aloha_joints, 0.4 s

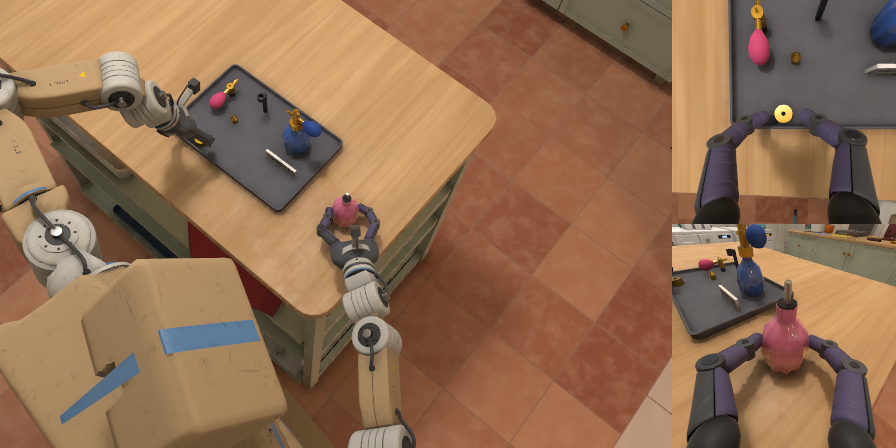R joints 38 -8 -58 59 -12 -13 118, 494 182 38, 51 79 -34, 84 -55 0, 47, tips 0 -31 145, 0 33 146. L joints 82 87 -92 114 -60 -20 -145, 374 510 58, 42 9 -91, 21 -98 0, 36, tips 0 26 146, 0 -26 146. Torso joints 517. Base. Camera 44 -207 1298, 30 27 -91, 75 -66 5
[1.439, 1.514, -1.602, 1.996, -1.051, -0.350, -2.534, 0.28, 0.000, 0.026, 0.146, 0.000, -0.026, 0.146, 0.670, -0.136, -1.015, 1.034, -0.203, -0.224, 2.060, 0.38, 0.000, -0.031, 0.145, 0.000, 0.033, 0.146, 0.517, 0.000, 0.000, 0.000]

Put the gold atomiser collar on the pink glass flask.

[1.354, 1.489, -1.652, 1.941, -0.908, -0.381, -2.593, 0.29, 0.000, 0.027, 0.146, 0.000, -0.026, 0.146, 0.670, -0.136, -1.015, 1.034, -0.203, -0.223, 2.060, 0.26, 0.000, -0.015, 0.141, 0.000, 0.008, 0.139, 0.517, 0.000, 0.000, 0.000]
